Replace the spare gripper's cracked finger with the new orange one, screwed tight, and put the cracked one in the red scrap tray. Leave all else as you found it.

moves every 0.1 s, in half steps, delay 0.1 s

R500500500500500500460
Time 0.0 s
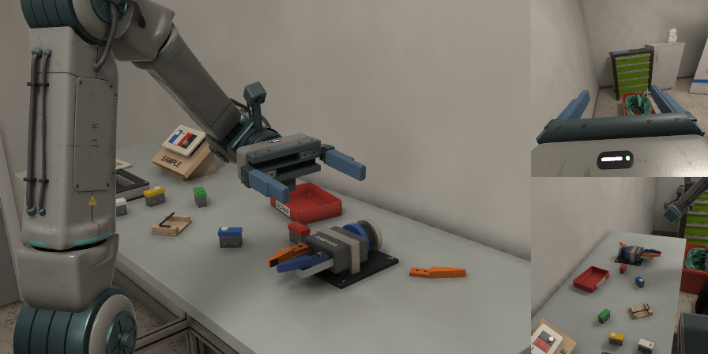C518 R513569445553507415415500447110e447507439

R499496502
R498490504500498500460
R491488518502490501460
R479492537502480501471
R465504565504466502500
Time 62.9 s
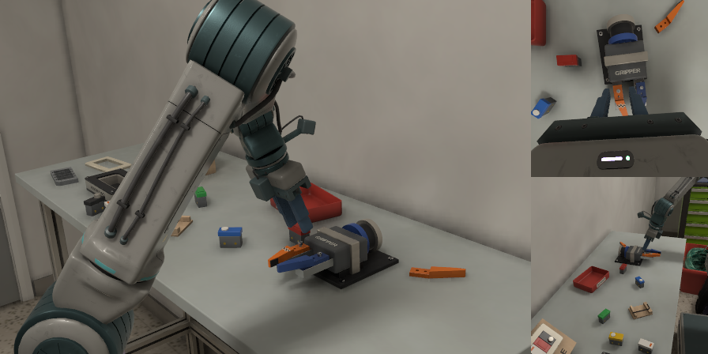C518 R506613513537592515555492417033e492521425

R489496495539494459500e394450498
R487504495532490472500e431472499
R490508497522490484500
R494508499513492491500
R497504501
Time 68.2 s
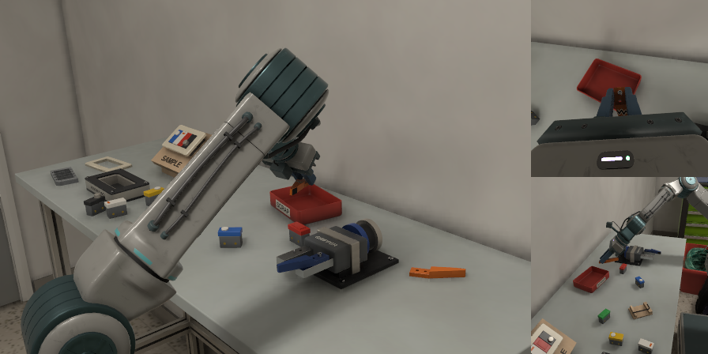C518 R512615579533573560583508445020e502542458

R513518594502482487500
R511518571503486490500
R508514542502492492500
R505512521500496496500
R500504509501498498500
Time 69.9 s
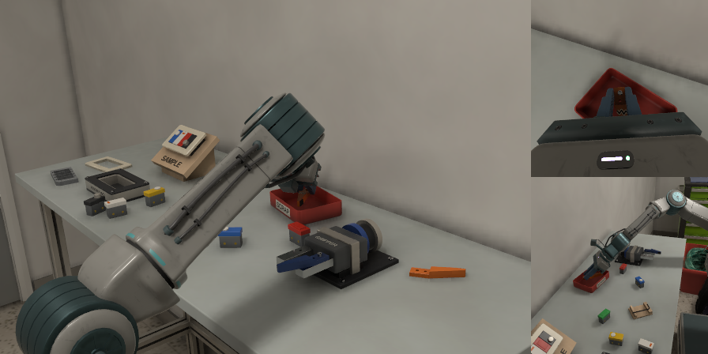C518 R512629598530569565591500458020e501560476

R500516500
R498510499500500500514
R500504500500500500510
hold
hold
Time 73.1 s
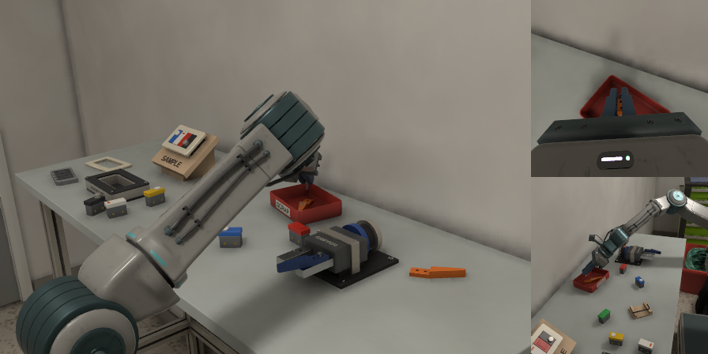C518 R513623599530569565591500458007e501559475

hold
R505496485
R513490466500502500500
R525480441503504499500
R535472419503504499500e520448429
R545466395502504496500e520438407
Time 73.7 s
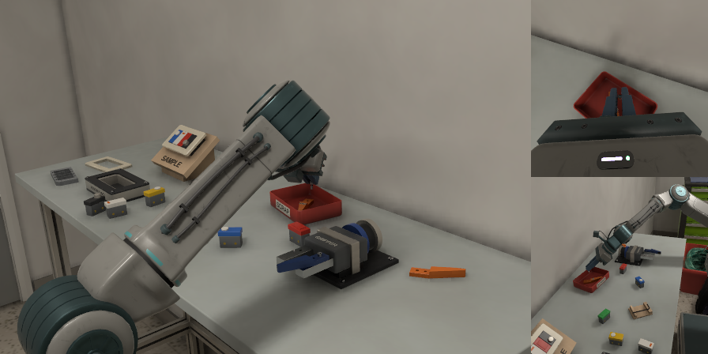C518 R516620591532568566590500456007e503554470

R551462378502506496500e514432393
R552462372501506498500e505432388
R553466370500506500500e496436388
R553472370500504500500e487442388
R554478368500504500500e481448392
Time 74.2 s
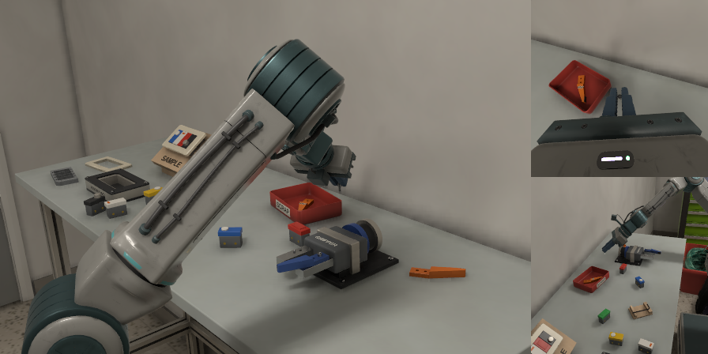C518 R530611559537567565587499452007e505537443

R554486368498504499500e477456396
R555494369498504499500e473464403
R555510371497504501500e476474411
R553524374497504501500e483484419
R549544381496504503500e501504424
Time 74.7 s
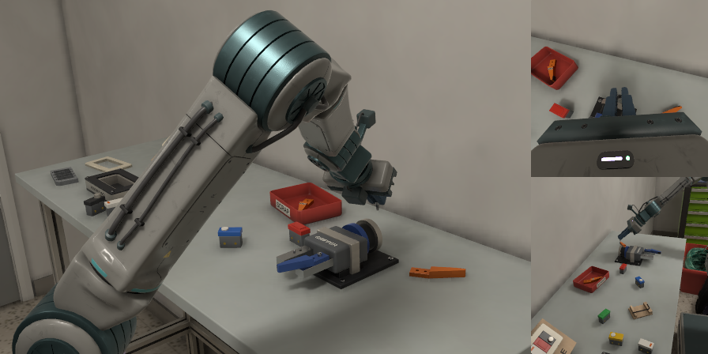C518 R543610526539567563586499448007e499527417

R545560395498504504500
R536566415498504504500
R527562438
R515546463
R508530479
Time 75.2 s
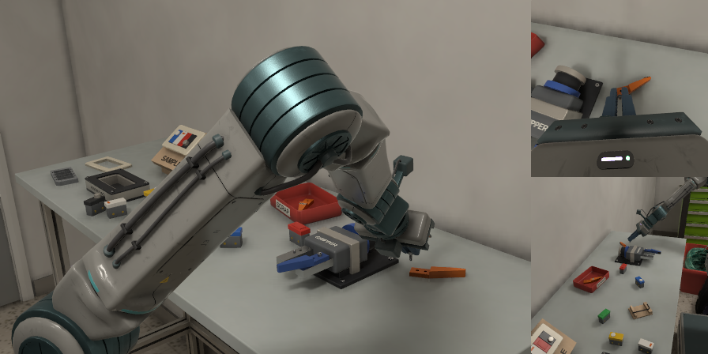C518 R552624504539569561584500446007e504533399

R504514493
hold
hold
hold
R502500505
R504502513499500502500
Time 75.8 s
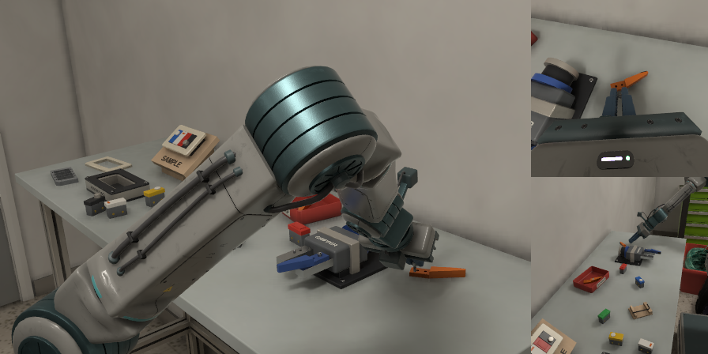C518 R553627502539569561584500446007e507537396

R507504526
R511504532
R511508532
R509512527
R504514518
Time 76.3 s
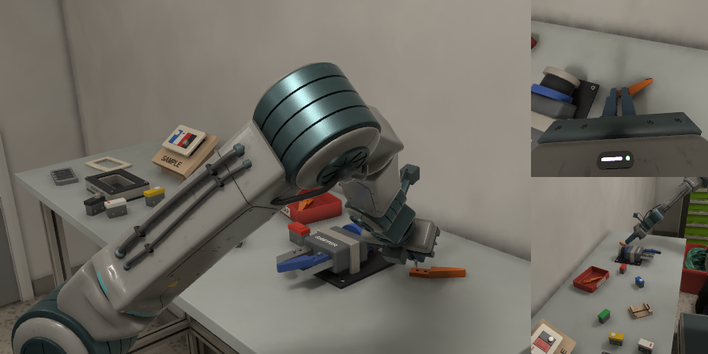C518 R555628508538570560584500446007e509538403

R505516507
R502514501
R500514500
R500510500
R500506500
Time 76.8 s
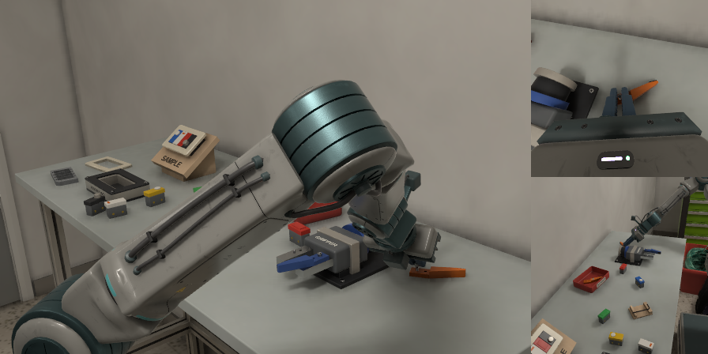C518 R556632511538570561584500446007e513543404

hold
hold
hold
R500502500500500500514
R500500500500500500511
R500500500
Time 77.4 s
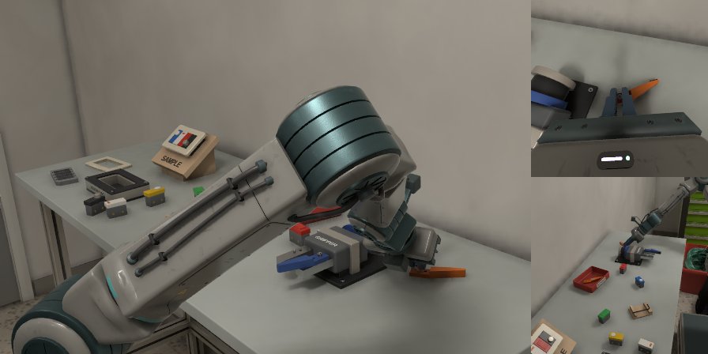C518 R556633511538570561584500446020e514544403

hold
R500496500
R500486500e496494495
R500482500500502500516e491488500
R500484500499508502500
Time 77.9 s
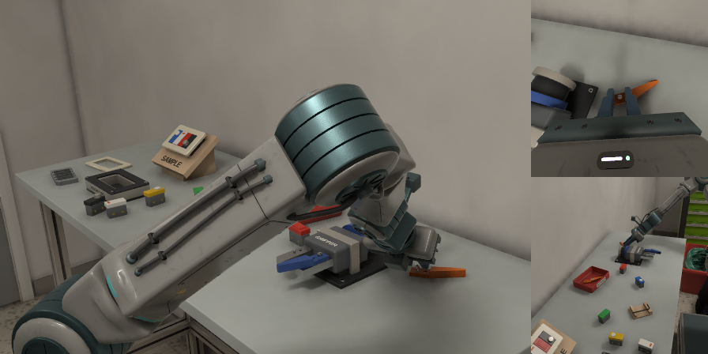C518 R556632511538570561584500446018e513543403

R500486500496516507500
R501482498491528513500
R505478496486544518500e466452559
R505476496484558523500e474466561
R504480493483566529500e486486558
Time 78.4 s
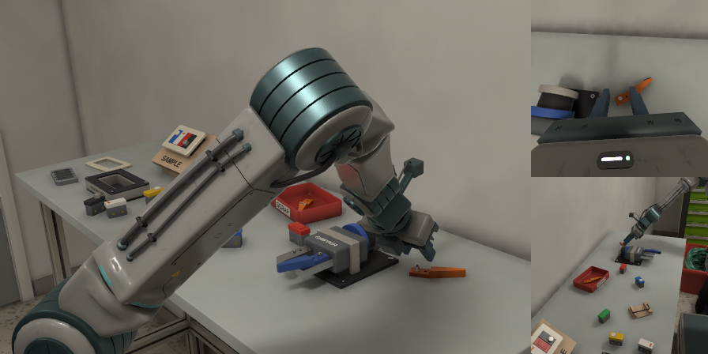C518 R557627510544576548572503430034e507534411

R499484493484570532500e499500560
R496492494485570535500
R496502494486570536500
R496512494489568539500
R494518499494566542500
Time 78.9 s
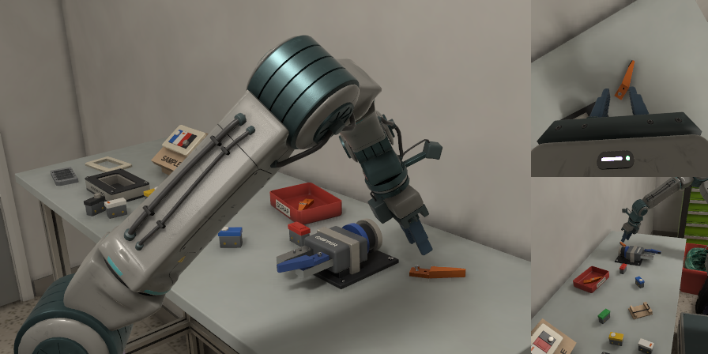C518 R557624508537592510518503402034e507535426

R495522502500562540500
R494522504505554538500e535550515
R494516504507540530500
R497512501507528522500
R499506502504516513500
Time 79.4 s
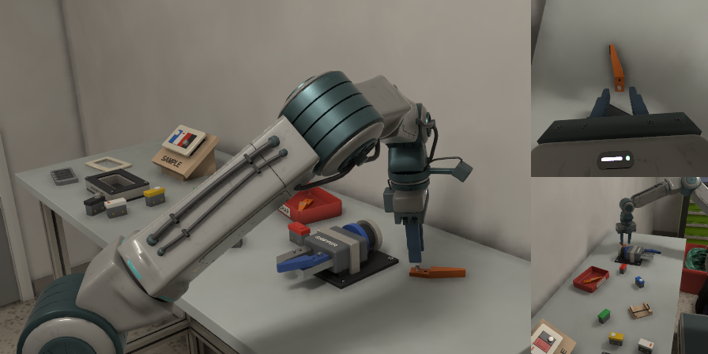C518 R555629509506600498467500405034e515546433

hold
hold
hold
R500504500500498500500
R501510498
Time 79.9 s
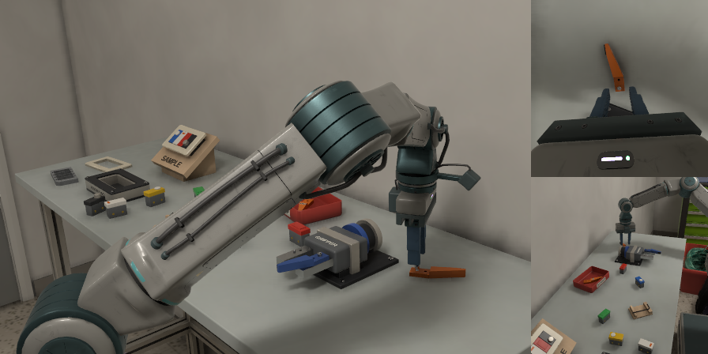C518 R555629509500600500461500408034e517548433

R501518498500496500500
R501524498
R502526501
R502524501
R500516500
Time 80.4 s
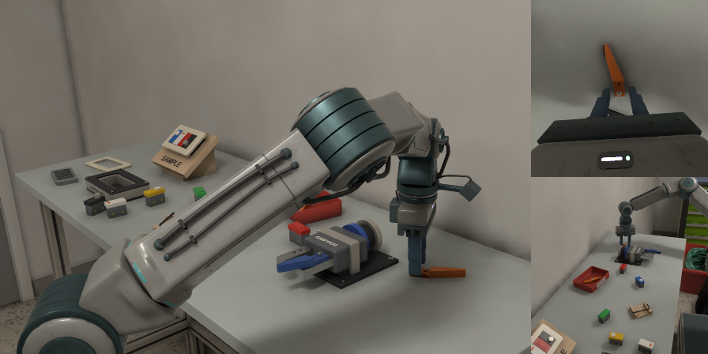C518 R555635509500600500463500407034e518550433

R501510498
R501506498
hold
R500500500
R500498500500498500466
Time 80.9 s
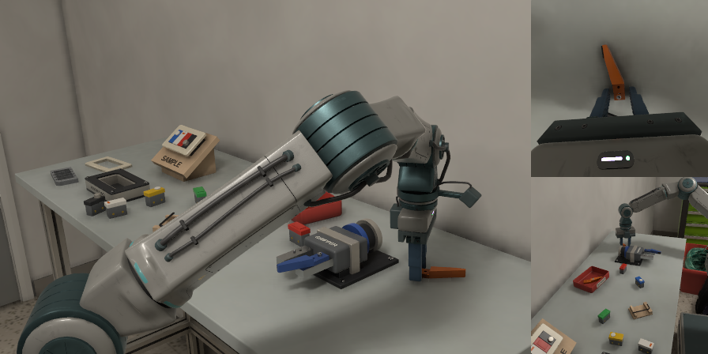C518 R555637509500600500463500407034e518551433

hold
hold
hold
R500498500
R500490500
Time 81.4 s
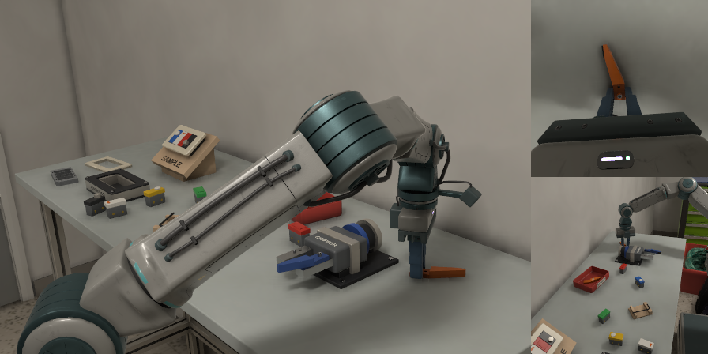C518 R555637509500600500464500407020e518551433

R500478500
R498462499
R498450499
R500454500
R500468500
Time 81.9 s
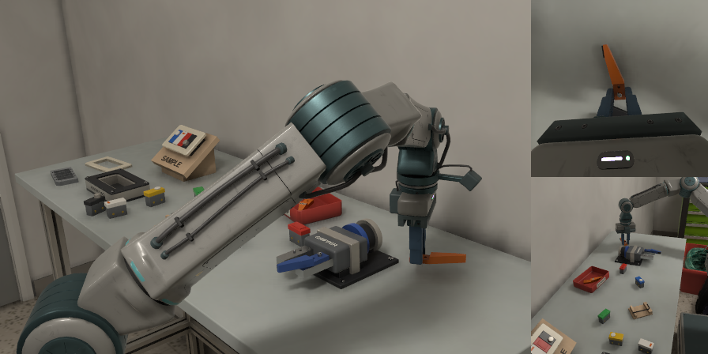C518 R555628509500600500463500407020e516548432

R500484500
hold
hold
hold
R490488502500510500500
R481474502500522500500e488482494
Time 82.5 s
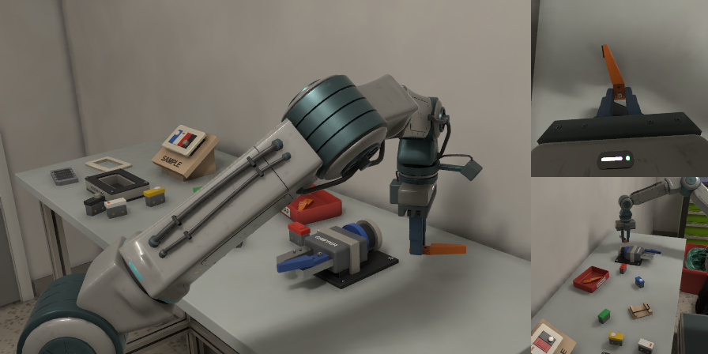C518 R555625509500600500463500407020e515546432

R464458504501538498500
R453448505502554501500
R438448507502568501500
R432454506499578502500
R428472506499584502500
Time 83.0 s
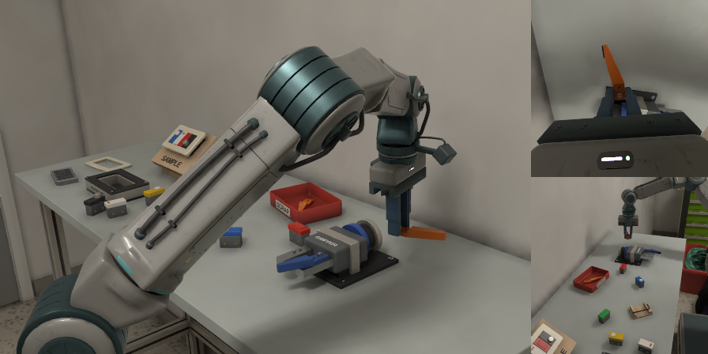C518 R546615510500600501431501428020e508536432

R428486508501584503500
R428496508501584503500e451460509
R431498508501584503500e453464510
R432500506499586502500e449466512
R432502506499586502500e448468514
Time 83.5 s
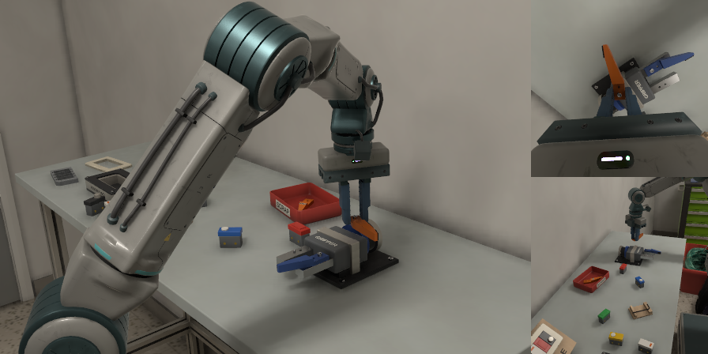C518 R528611511500600500400500494020e494524434

R431504508500584500500e448472514
R434508507502582501500
R441514506502576501500
R451520504501566503500
R464526504501548503500
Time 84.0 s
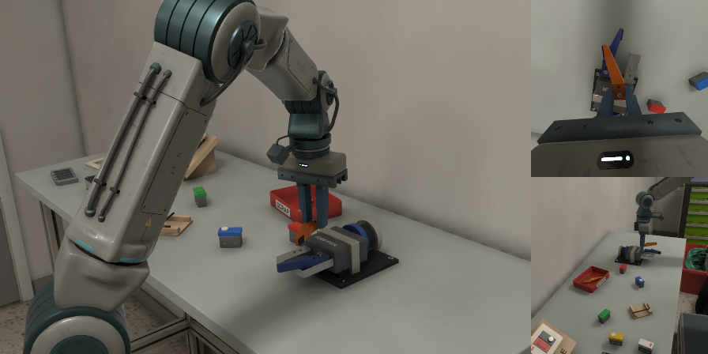C518 R511613513500600500422500563020e481517438

R477528502500532500500
R488524501500516500500
R495518502
R500510500
hold
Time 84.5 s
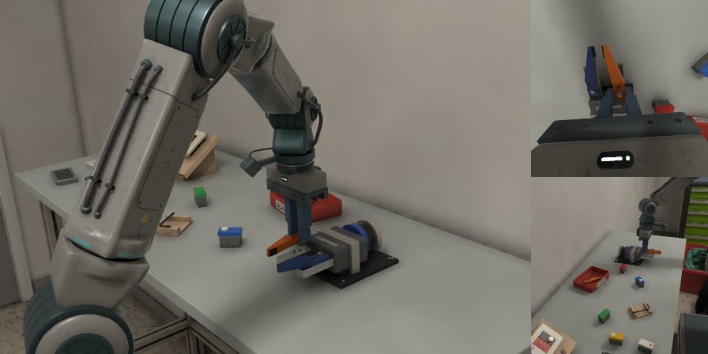C518 R505619513500600500441500581020e479517441

hold
R500502500
R500506500
R500510500
R500514500
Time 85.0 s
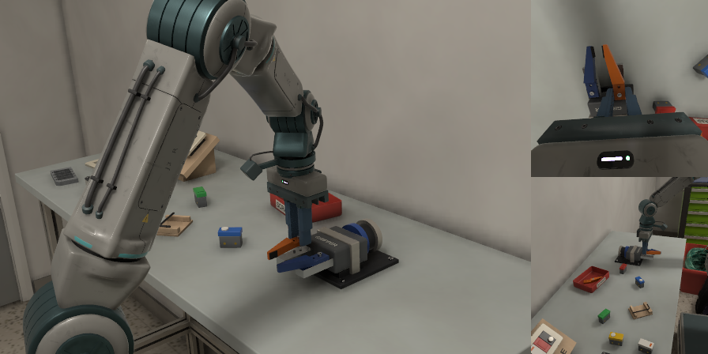C518 R505620513500600500441500581020e479517441

R500514500
R500514500
R500512500
R500510500
R500508500
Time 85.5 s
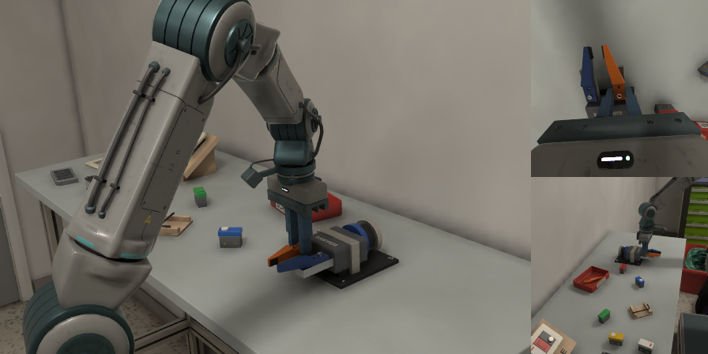C518 R505624513500600500441500581020e480518442

R500506500
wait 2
R500508500500500500515
R500508500500500500507
R502506501
hold
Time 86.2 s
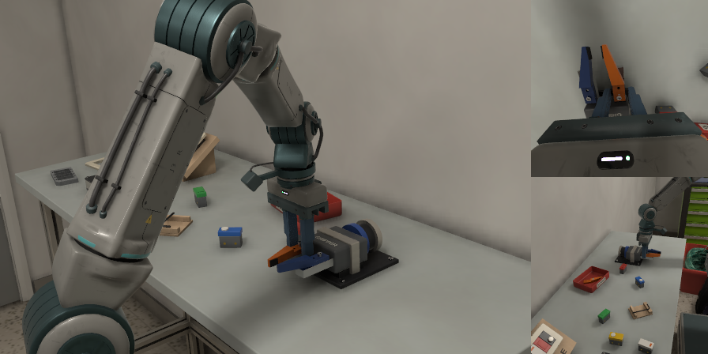C518 R505625513500600500441500581027e481519443

R500494500
R500490500
R500484500
R500482500
R500486500500500500486
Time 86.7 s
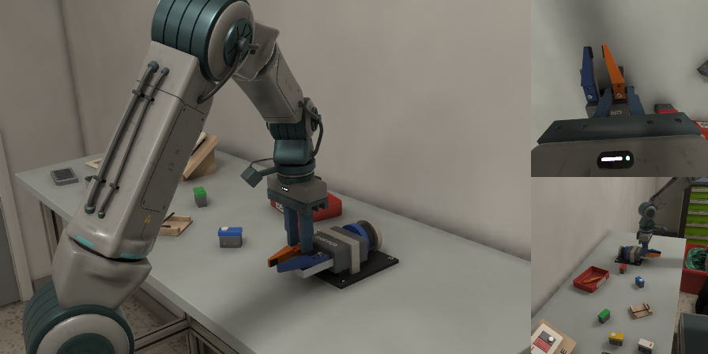C518 R505623513500600500441500581027e480518442

hold
hold
hold
R500498500500476500500
R500496500500434500500e521506486
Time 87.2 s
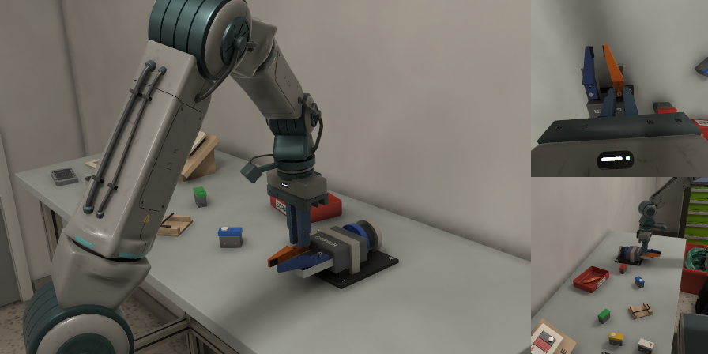C518 R505621513500600500440500580013e479518442

R502496501500402500500
R503498499501390498500
R500500500499388497500
R498500499499388497500e537518481
R500500500498388499500
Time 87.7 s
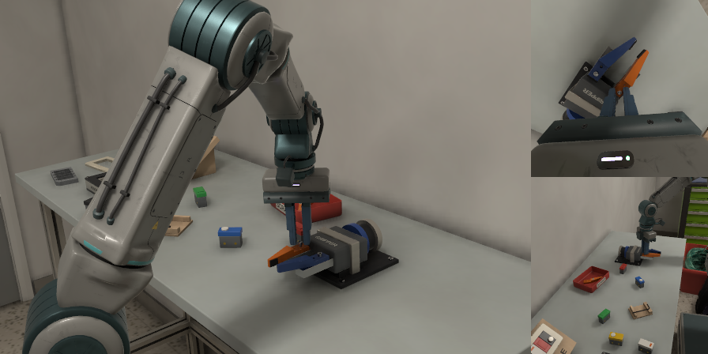C518 R505621513500600500400500504013e485520438

R503500499498388499500
R500500500498388499500
R500500500501388498500e544528480
R501500498501388498500
R501500498498388499500
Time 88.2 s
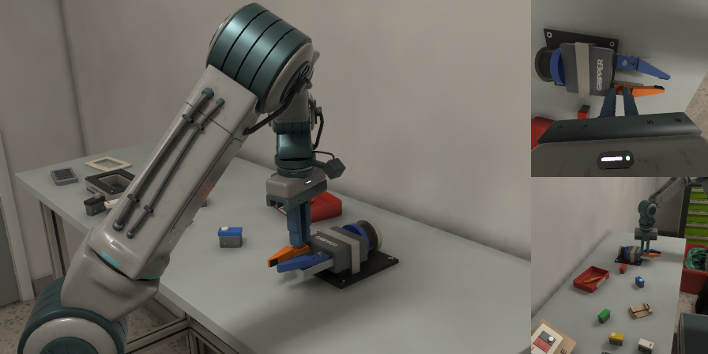C518 R505621513500600500443500418013e496526433

R499500502498388499500
R501500503501388498500e544540484
R501502498501388498500
R501504498499388497500
R500504500498412499487
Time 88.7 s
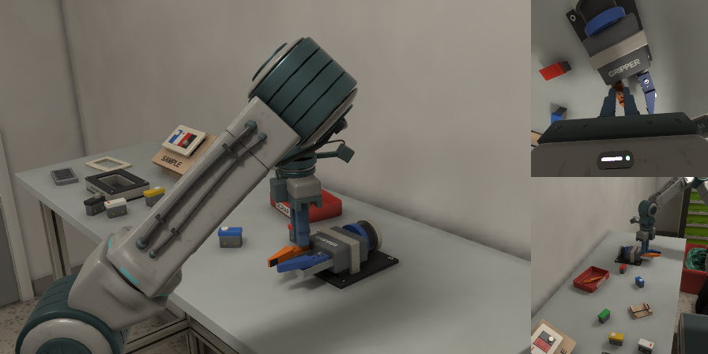C518 R505621513500600500538500408013e507535429

R500502500500454500500
hold
hold
R501500498500528500500e495494502
R501500498499574502500
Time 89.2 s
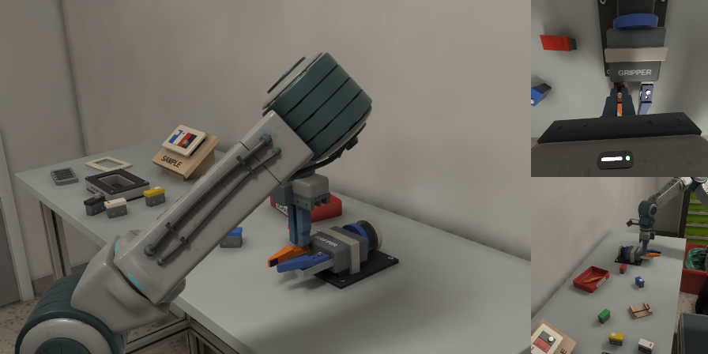C518 R505621514500600501564500423007e511539428

R500500500499612502500
R498500499499624502500
R498500499500626500500e453456517
R500500500500626500500
R499500502501624503500
